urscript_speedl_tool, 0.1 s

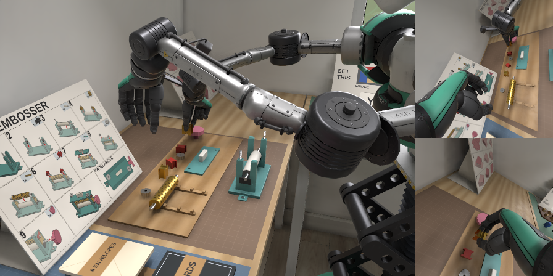R -57 471 1110, -20 98 7, 31 0 95, 13, tips 15 33 124, 23 61 125, 7 61 125, -9 41 57, -21 41 52. L -118 311 747, 0 100 0, 41 0 -91, 30, tips 15 -24 124, 21 -69 125, 4 -69 125, -13 -70 121, -28 -72 110. Base. Camera 1295, 0 42 91, 100 -1 0

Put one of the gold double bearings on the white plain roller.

speedl(in_tool([-0.068, -0.034, -0.090, 0.26, 0.02, -1.23]), a=5) # right
rq_move(254) # right
set_thumb([0.000, 0.000, 0.000]) # right
set_index([0.000, 0.000, 0.000]) # right
set_middle([0.000, 0.000, 0.000]) # right
set_ring([-0.009, 0.007, -0.007]) # right
set_little([-0.003, 0.009, -0.006]) # right
speedl(in_tool([0.000, 0.000, 0.000, 0.00, 0.00, 0.00]), a=5) # left
rq_move(175) # left
set_thumb([0.000, 0.000, 0.000]) # left
set_index([0.000, 0.000, 0.000]) # left
set_middle([0.000, 0.000, 0.000]) # left
set_ring([0.000, 0.000, 0.000]) # left
set_little([0.000, 0.000, 0.000]) # left
set_base([0.000, 0.000, 0.00])
